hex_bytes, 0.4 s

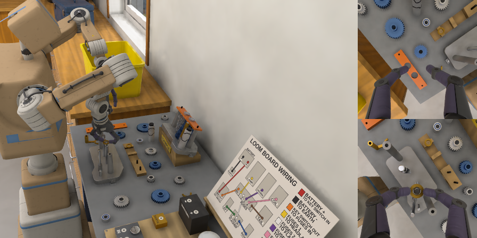R -259 868 1222, 6 95 30, 97 2 -25, 23, tips 0 -21 131, 0 19 131. L -277 843 1498, 20 98 -5, -20 0 -98, 38, tips 0 27 146, 0 -27 147. Base. Camera 1865, 3 51 86, 100 -7 0

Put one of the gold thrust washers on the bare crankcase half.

783818954800800800EEE800800800800800800A76AACA9682487F79CB2A800800800800800800800800800
